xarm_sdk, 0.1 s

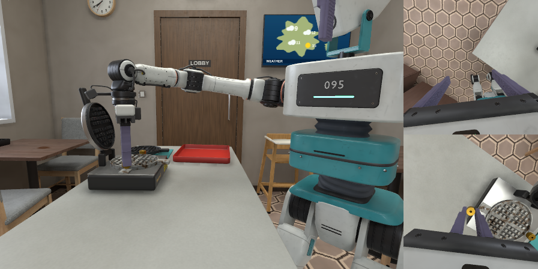R 561 -411 109, 0 0 -100, -35 -94 0, 26. L 475 157 387, 0 0 -100, 0 -100 0, 128. Base. Camera 829 217 290, -67 -73 -15, -74 67 1
right.set_servo_cartesian([560.7, -410.7, 109.5, 180.0, 0.0, -20.2])
right.set_gripper_position(171)
left.set_servo_cartesian([475.0, 156.9, 386.9, -180.0, -0.1, 0.0])
left.set_gripper_position(850)
base.move(0.0, 0.0, 0.0)

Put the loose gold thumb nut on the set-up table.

right.set_servo_cartesian([564.4, -396.5, 99.9, 180.3, -0.1, -24.0])
right.set_gripper_position(2)
